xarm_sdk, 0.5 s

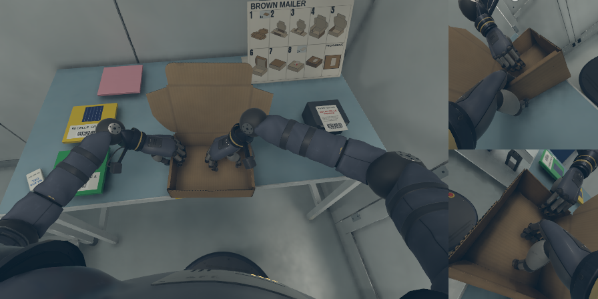R 452 43 825, 2 -18 -98, -11 98 -18, 57, tips 15 10 124, 21 81 126, 4 83 125, -13 84 121, -27 85 109. L 443 214 821, 3 -19 -98, -17 97 -19, 6, tips 15 -39 122, 21 -59 123, 4 -61 124, -12 -64 120, -27 -68 109. Base. Head 7 58. Camera 117 9 1475, 52 6 -85, 12 -99 0
right.set_servo_cartesian([452.2, 42.5, 825.4, -169.8, 0.0, -173.3])
right.set_gripper_position(502)
right.move_thumb(15.0, 10.3, 124.4)
right.move_index(21.4, 81.1, 125.6)
right.move_middle(4.1, 83.0, 125.2)
right.move_ring(-12.9, 83.6, 121.3)
right.move_little(-27.1, 85.3, 108.9)
left.set_servo_cartesian([442.8, 214.1, 821.1, -168.8, 0.0, -169.9])
left.set_gripper_position(54)
left.move_thumb(15.3, -38.8, 122.1)
left.move_index(20.7, -59.3, 123.1)
left.move_middle(4.1, -60.6, 123.7)
left.move_ring(-12.4, -64.0, 120.4)
left.move_little(-27.1, -67.5, 109.3)
base.move(0.0, 0.0, 0.0)
head.move(6.8, 58.4)

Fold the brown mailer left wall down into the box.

right.set_servo_cartesian([451.7, 37.9, 814.6, -168.2, 0.0, -173.5])
right.set_gripper_position(557)
right.move_thumb(15.1, 10.4, 124.4)
right.move_index(20.2, 94.2, 124.5)
right.move_middle(3.9, 83.0, 125.8)
right.move_ring(-13.0, 83.8, 121.3)
right.move_little(-27.2, 85.3, 108.9)
left.set_servo_cartesian([445.1, 211.3, 831.0, -168.2, 0.0, -169.8])
left.set_gripper_position(0)
left.move_thumb(19.3, -69.8, 107.0)
left.move_index(20.3, -45.0, 118.5)
left.move_middle(4.9, -50.8, 120.9)
left.move_ring(-12.4, -59.4, 120.5)
left.move_little(-27.1, -64.0, 108.3)
